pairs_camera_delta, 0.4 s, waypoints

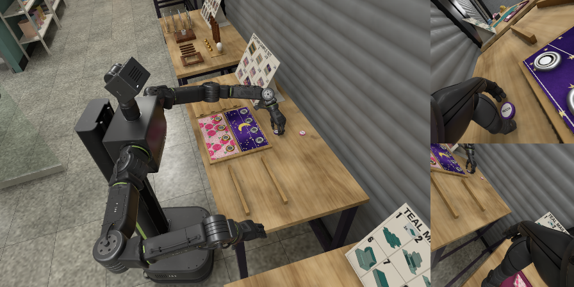R 100 303 919, 13 70 70, 84 -45 30, 81, tips 13 -10 103, 18 89 104, 3 89 105, -11 90 102, -24 88 86. L 327 -69 1535, 14 72 68, -46 -56 69, 44, tips 13 -11 105, 20 -68 105, 6 -68 105, -8 -34 56, -18 -32 50. Base. Camera 1065, -13 -71 -70

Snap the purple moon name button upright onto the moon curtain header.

R: position x=+0 y=+0 z=+0 | L: position x=+1 y=+4 z=+4 rotation rx=+0.0 ry=+0.0 rz=+0.0 grip=+1 thumb thumb_x=+0 thumb_y=+0 thumb_z=+0 index index_x=+0 index_y=+0 index_z=+0 middle middle_x=+0 middle_y=+0 middle_z=+0 ring ring_x=+0 ring_y=+0 ring_z=+0 little little_x=+0 little_y=+0 little_z=+0 | base forward=+0 left=+0 turn_left=+0.0
